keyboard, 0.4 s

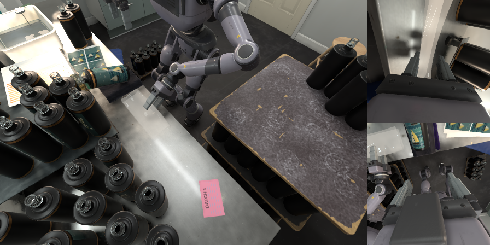R -248 406 744, 0 100 0, -64 0 76, 94. L -140 663 489, -61 59 -53, -44 -81 -39, 44. Camera 705, 2 85 52, 100 -2 0

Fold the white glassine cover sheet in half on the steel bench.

L> d31 r16 w26 q1 x3
